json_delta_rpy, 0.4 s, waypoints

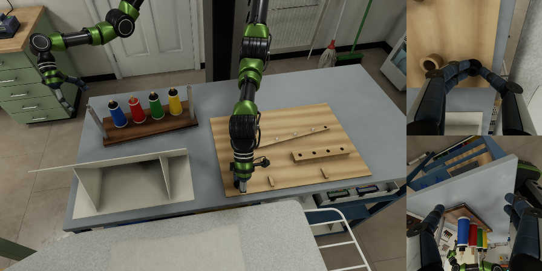R 715 -377 95, -11 40 -91, -96 -28 -1, 110, tips 0 -65 146, 12 62 147, -12 63 147. L 794 389 29, 0 0 -100, 90 44 0, 17, tips 0 17 146, 12 -16 147, -12 -18 147. Base. Camera 1182 448 813, -54 -27 -80, -40 92 -4

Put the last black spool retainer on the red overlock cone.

{"right": {"position": {"x": 0.1, "y": 0.0, "z": 0.0}, "thumb": {"thumb_x": 0.0, "thumb_y": 0.1, "thumb_z": 0.1}, "index": {"index_x": 0.0, "index_y": 0.4, "index_z": -0.1}, "middle": {"middle_x": 0.0, "middle_y": 0.4, "middle_z": -0.1}}, "left": {"position": {"x": 0.4, "y": -0.3, "z": 0.0}, "grip": 0.00, "thumb": {"thumb_x": 0.0, "thumb_y": -6.5, "thumb_z": -2.5}, "index": {"index_x": 0.0, "index_y": 4.8, "index_z": -1.5}, "middle": {"middle_x": 0.0, "middle_y": 4.8, "middle_z": -1.2}}, "base": {"forward": 0.0, "left": 0.1, "turn_left": 0.0}}
